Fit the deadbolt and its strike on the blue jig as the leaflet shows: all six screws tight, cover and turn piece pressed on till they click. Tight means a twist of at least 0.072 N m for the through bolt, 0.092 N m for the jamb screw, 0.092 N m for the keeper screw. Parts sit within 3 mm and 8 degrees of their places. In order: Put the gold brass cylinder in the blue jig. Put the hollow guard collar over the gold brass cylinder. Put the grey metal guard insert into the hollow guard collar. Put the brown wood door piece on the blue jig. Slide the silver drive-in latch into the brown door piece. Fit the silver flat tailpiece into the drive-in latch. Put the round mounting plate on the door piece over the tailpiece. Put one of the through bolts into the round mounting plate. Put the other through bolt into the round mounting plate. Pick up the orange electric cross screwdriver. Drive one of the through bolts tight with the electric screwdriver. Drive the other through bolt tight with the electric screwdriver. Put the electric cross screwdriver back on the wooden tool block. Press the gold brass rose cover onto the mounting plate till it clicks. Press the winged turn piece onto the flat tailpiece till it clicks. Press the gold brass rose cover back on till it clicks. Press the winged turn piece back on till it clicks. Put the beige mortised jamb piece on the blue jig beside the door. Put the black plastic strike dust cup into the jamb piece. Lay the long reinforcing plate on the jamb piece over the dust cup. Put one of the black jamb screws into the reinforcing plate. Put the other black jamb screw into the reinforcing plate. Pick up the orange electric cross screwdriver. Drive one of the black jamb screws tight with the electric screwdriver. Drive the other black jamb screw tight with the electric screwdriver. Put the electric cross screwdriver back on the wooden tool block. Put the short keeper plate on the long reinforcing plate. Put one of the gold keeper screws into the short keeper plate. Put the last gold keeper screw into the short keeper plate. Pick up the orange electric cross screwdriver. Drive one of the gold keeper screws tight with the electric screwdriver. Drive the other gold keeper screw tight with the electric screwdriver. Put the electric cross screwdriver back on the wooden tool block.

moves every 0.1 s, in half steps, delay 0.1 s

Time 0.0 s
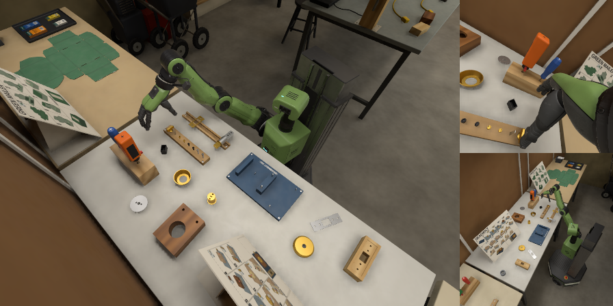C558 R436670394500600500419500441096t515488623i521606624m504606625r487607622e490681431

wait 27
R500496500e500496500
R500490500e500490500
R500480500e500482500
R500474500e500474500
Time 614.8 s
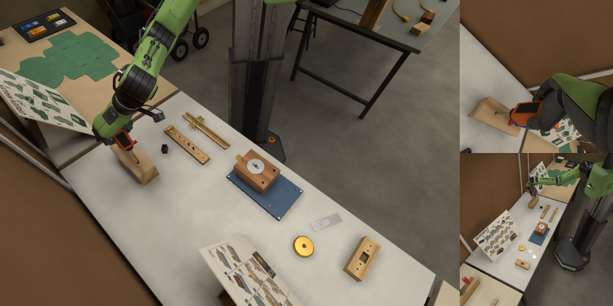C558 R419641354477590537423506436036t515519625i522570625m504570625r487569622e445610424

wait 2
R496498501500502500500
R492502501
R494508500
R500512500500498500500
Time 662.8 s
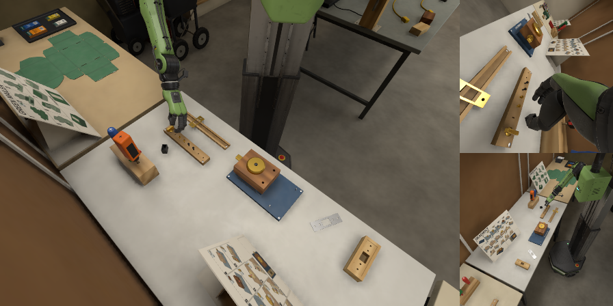C558 R446681397467592478559501419040t515519624i523574625m506575625r490540566e434585477

R470514524495476506500
R472514524495480504500
R477510520494486502500
R485506513496490501500
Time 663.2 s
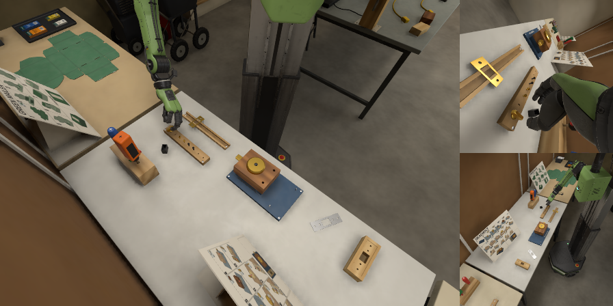C558 R440684402469590469571500430040t515519624i523574625m506575625r490540566e433582476

R494502506
hold
R500500500
hold
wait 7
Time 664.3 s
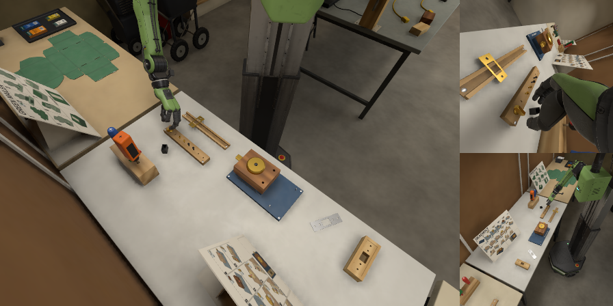C558 R439684403469589467574500432040t515519624i523574625m506575625r490540566e432582476

hold
Rt500499500i500502501m500499499
Rt500492501i499509502m499490495
Rt500481501i496520501m499478480
Rt500475499i493523499m500472461
Rt500477498i494521497m501481457
Ri495512497m501493473
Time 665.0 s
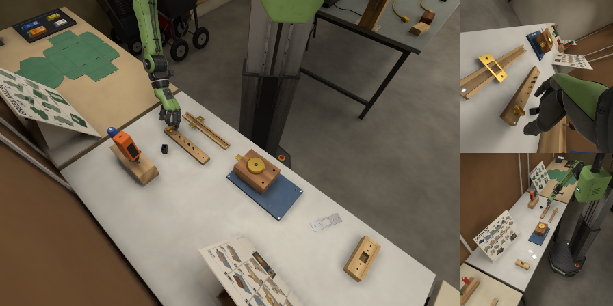C558 R439684403469589467574500432055t515502626i520594627m505551603r490540566e432582476

Ri498505498
Rm500500497
hold
hold
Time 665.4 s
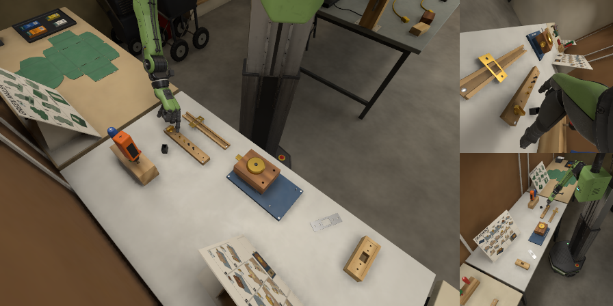C558 R439684403469589467574500432072t515488623i515606624m506544575r490540566e432582476

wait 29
R501500502t500510501i500488502
R501500504502500499500t500516501i500482502
Rt500514501i500484501
R501498504501500497500t500512500i500488500
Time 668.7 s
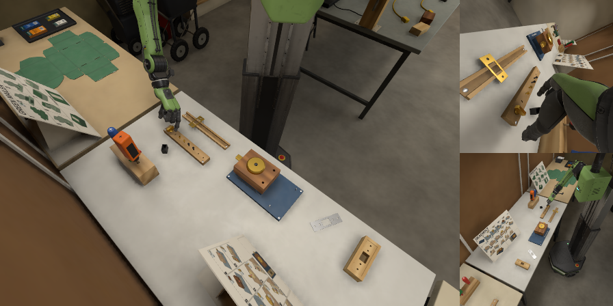C558 R439684403470589467573500432052t515500624i515591626m506544575r490540566e432581476

Rt500513500i500488500
R499500504502500499500t500513500i500488500
R501500502t500511500i500488500
Rt500509500i500488500
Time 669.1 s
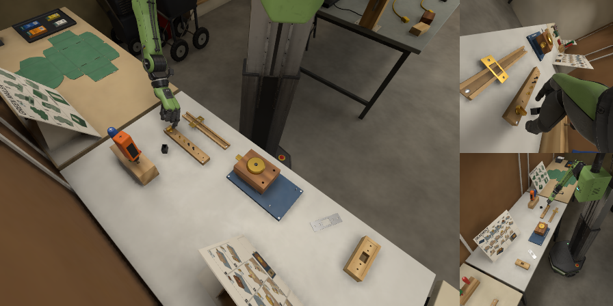C558 R439684404470590468574500432027t515517625i515575626m506544575r490540566e432581475

Rt500509500i500495500
Rt500505500i500497500
Rt501508498i501489497m500500499r500500499
Rt500503500i499497500r500500501
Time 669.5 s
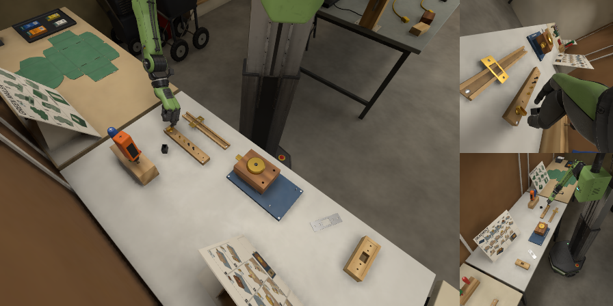C558 R439684404470590468573500432014t515525624i516566625m506544574r490540566e432581475

Rt501509498i501492498m500500499r500500499
R500510500t499500501i499504501m500500501r500500501e499508498
R500524500m500500501e499524498
R500534500e499534498
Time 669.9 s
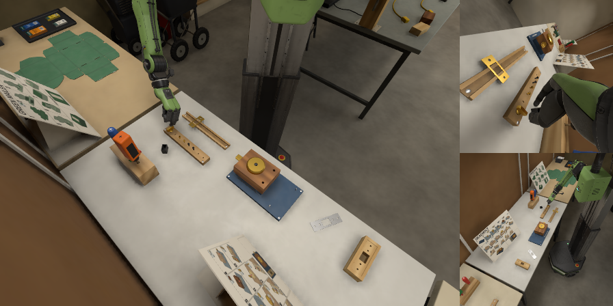C558 R439686404470590468574500432009t515530624i516563625m506544574r490540566e432581475

R500530500t500498500e500530500
R500516500
hold
hold
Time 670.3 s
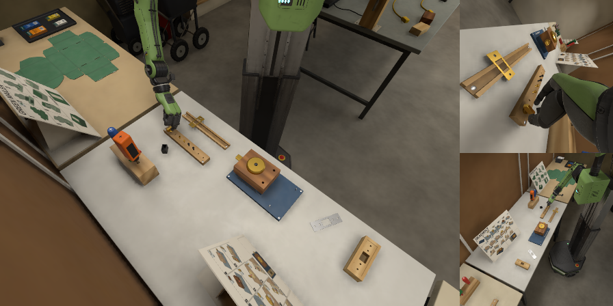C558 R439691404470590468573500432013t515527624i515566625m506544575r490540567e432587475

R502500499
hold
hold
hold
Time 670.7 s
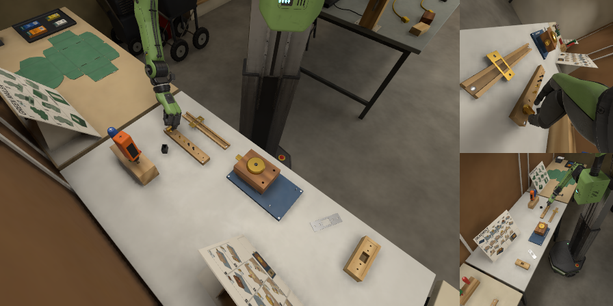C558 R439691404470590468573500432013t515527624i515566625m506544575r490540567e432587475

hold
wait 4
R500506500e500506500
R500516500e500516500
R500522500e500522500
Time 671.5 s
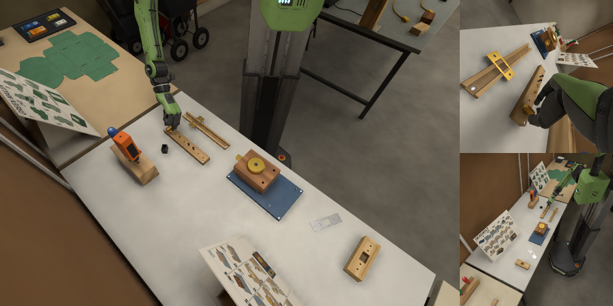C558 R439691404470590468574500432013t515527624i515566625m506544575r490540567e432588475

hold
hold
hold
hold
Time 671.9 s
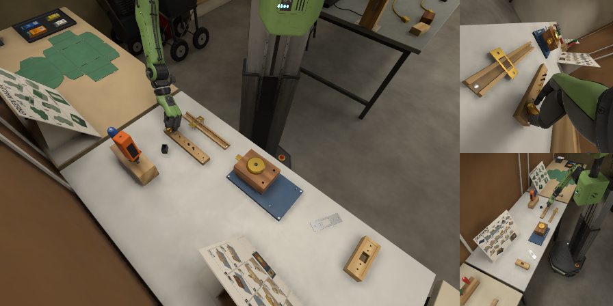C558 R439694404471590468573500432013t515527624i515566625m506544575r490540567e432590475

hold
Rt500503500i500498500
Rt500505500i500496500
Rt500505500i500496500
Rt500504500i500495500
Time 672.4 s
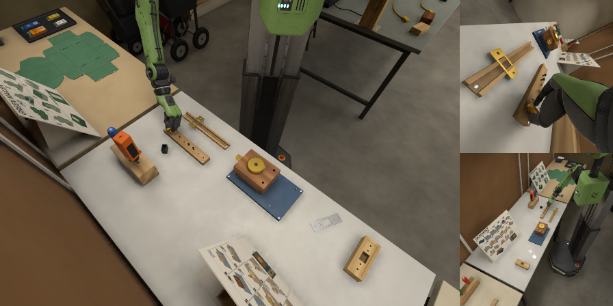C558 R439694404470590468574500432008t515530624i515563625m506544575r490540567e432590475

Rt500504500i500495500
Rt500504500i500495500
Rt500504500i501495500
Rt500504500i501495500
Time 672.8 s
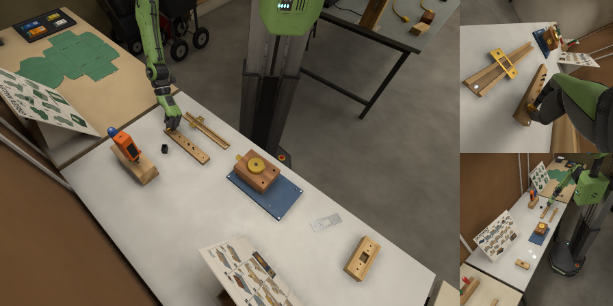C558 R439694404470590468574500432001t515535624i516558626m506544575r490540567e432590475

Rt500502500i501495500
Rt500503499i500496499m500500499r500500499
Rt501508497i501492496m500500497r500500497
Rt501510496i501491495
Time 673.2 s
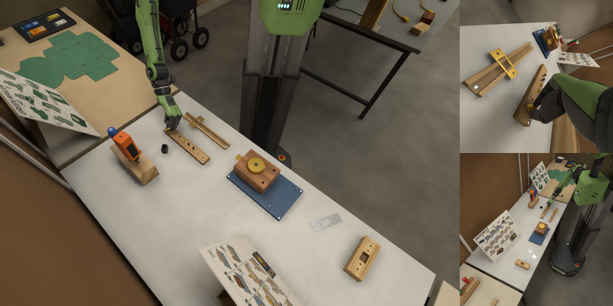C558 R439694404470590468573500432000t515536624i516555626m506544573r490540565e432590475

Ri501491496m500500497r500500497
Rt501510497i502490497m500500497r500500497
Rm500500497r500500497
Rm500500497r500500497
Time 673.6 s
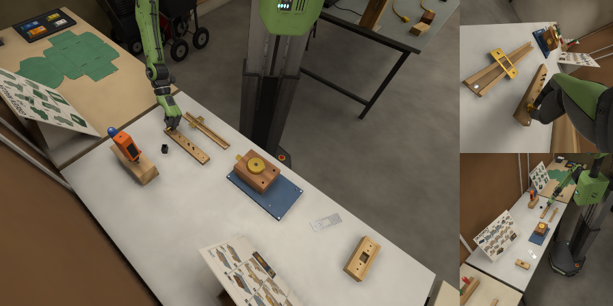C558 R439694404470590468573500432000t515537624i516555625m506544570r490540562e432590475

hold
Rm500500497r500501497
hold
Rm500500497r500501498
hold
Rm500501497r500501498
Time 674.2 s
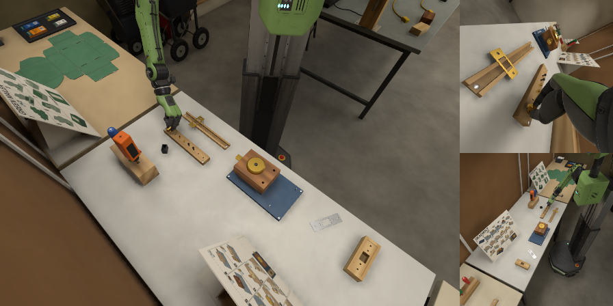C558 R439694404470590468574500432000t515537624i517555626m506544564r490542557e432590475

hold
hold
R500492500e500492500
R500478500e500478500
R500462500e499462498
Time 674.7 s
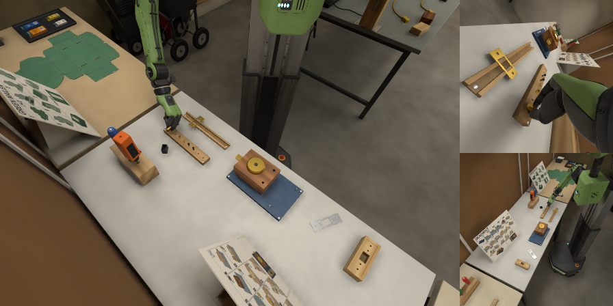C558 R439693404471590468573500432000t515537624i517555626m506545563r490542556e432589475

R503456501e500456500
R503460501e500460500
R501476502
R500492500
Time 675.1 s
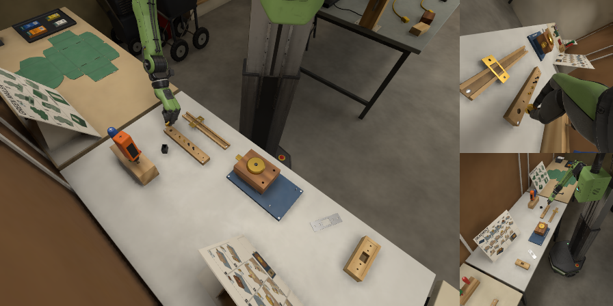C558 R439684404470590468574500432000t515537624i517555626m506545563r490542556e432580475

Rt502510497r500501500
hold
hold
hold
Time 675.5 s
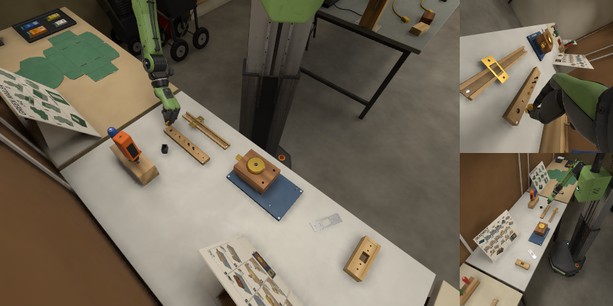C558 R439684404470590468573500432000t515537624i517555626m506545563r490543556e432580475

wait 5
R502500499
R508498493500502500500
R517496486498504501500
R529492478498508501500
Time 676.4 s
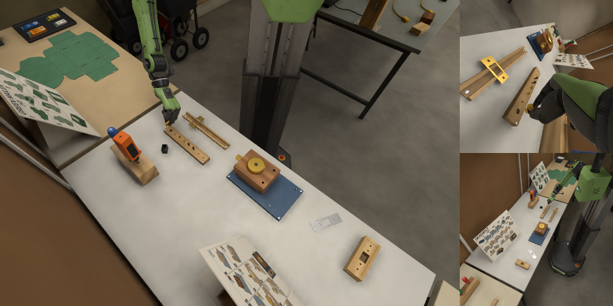C558 R440684403470590468573500431000t515537624i517555626m506545563r490543556e432581476

R540486468498512501500
R549480461498516501500
R554476460498518501500
R556472459496520501500
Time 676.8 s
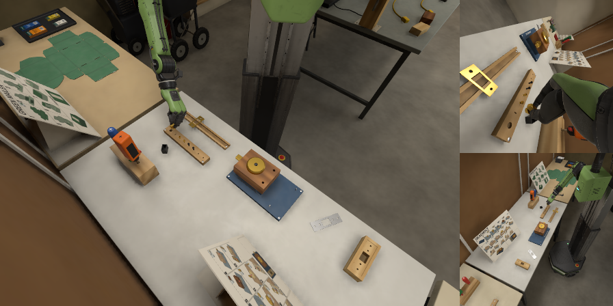C558 R447682398467589470567500426000t515537624i517555626m506545563r490543556e435585478

R554472460496522501500
R554470460496524501500
R554470460496526499500t503510497
R557472461496524499500
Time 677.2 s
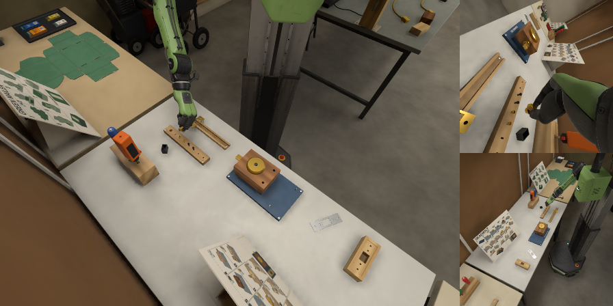C558 R459675389461588474552498415000t515537624i517555626m506545563r490543556e448599483

R557476461496522499500
R556480459497520497500
R558482457499516496500
R559484454501510496500
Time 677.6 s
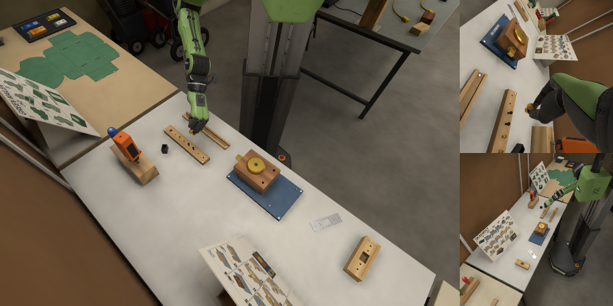C558 R471670381458588478538495408000t516537624i517555626m506545563r490543556e470617483

R559486456501506497500
R554490460501502497500
R547494464501498497500
R535496472
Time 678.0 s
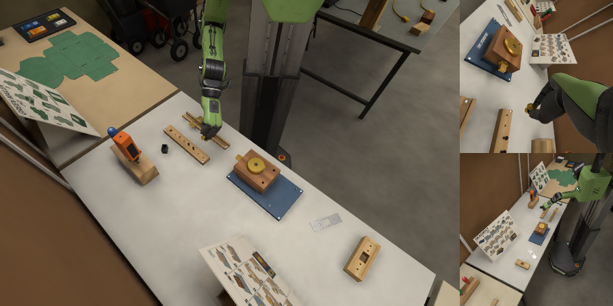C558 R481668373459589480535495406000t516537624i517555626m506545563r490543556e487626477

R524498482500496500500
R514500491
R506500498
hold
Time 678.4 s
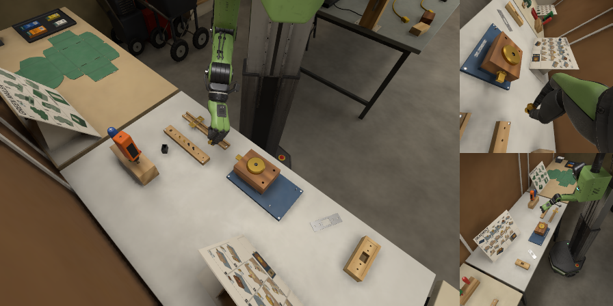C558 R487667368460589480537495407000t516537624i517555626m506545563r490543556e496630472

hold
B500500501
B500500509
B500500523
R502500499 B500500541
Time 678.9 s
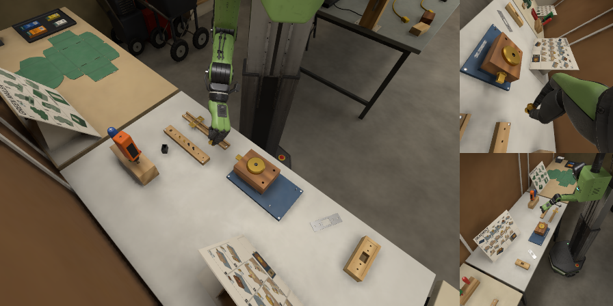C558 R488667367460589479538495408000t516537624i517555626m506545563r490543556e496630471

B500500556
R501500497 B500500566
R501500497 B500500571
B500500572
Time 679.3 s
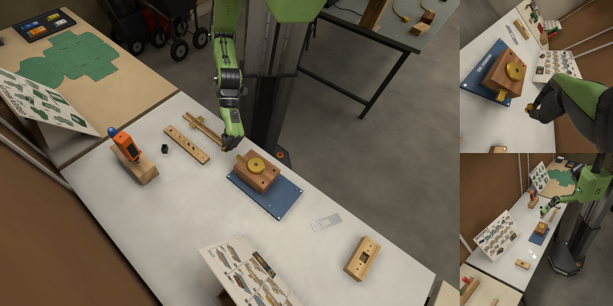C558 R500667360463589474550495414000t516537624i517555626m506545563r490543556e494630464

B500500568
B500500560
B500500547
B500500531
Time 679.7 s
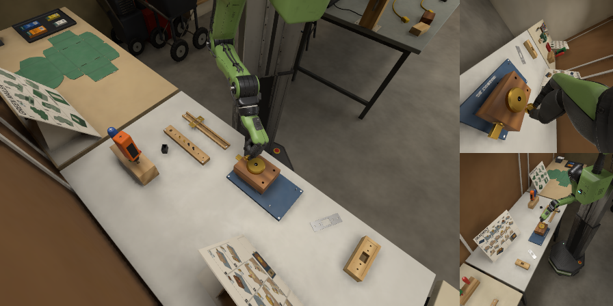C558 R521667352470589466568495426000t516537624i517555626m506545563r490543556e493630452

Rt501510497 B500500514
R498500501
hold
hold
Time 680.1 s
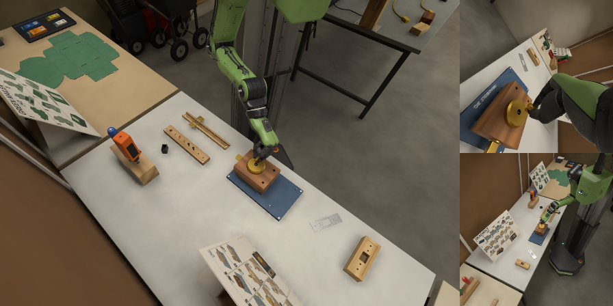C558 R525667351471589465571495429000t516537624i517555626m506545563r490543556e492630450

hold
hold
hold
hold
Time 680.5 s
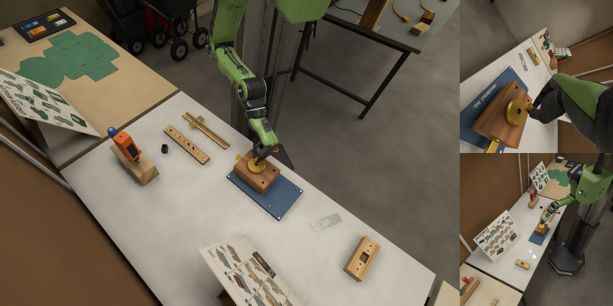C558 R525668351471589465570495429000t516537624i517555626m506545563r490543556e492630450

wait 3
R500506500
R500512500502500499500
R500518500
R500516500502502499500
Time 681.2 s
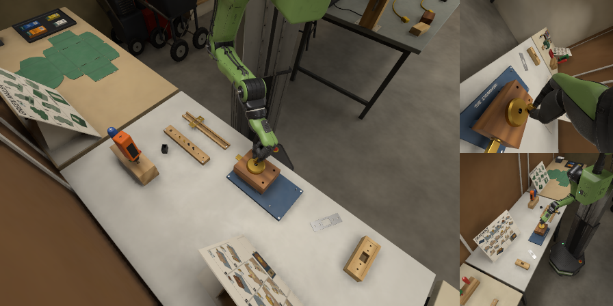C558 R524669351471589466570495429000t516537624i517555626m506545563r490543556e492630450

R500516500
R500514500
hold
R501502502
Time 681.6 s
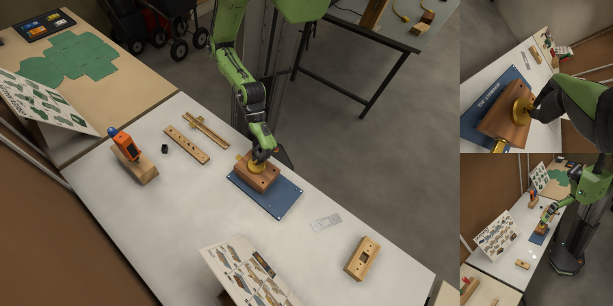C558 R524673351471590467570496428000t516537624i517555626m506545563r490543556e493630450

hold
hold
R500500500
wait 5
R501502502
hold
hold
